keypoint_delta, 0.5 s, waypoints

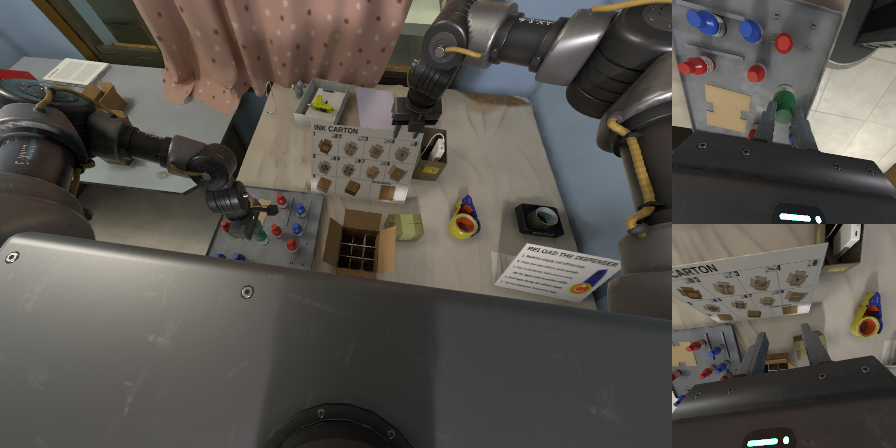R 203 484 512, 4 97 25, 100 -3 -3, 46. L -249 657 275, 1 100 1, -15 1 -99, 22. Base. Camera 874, 0 91 42, 100 0 0

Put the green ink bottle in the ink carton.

R501500500 L630449494502499521495500478 B500500500
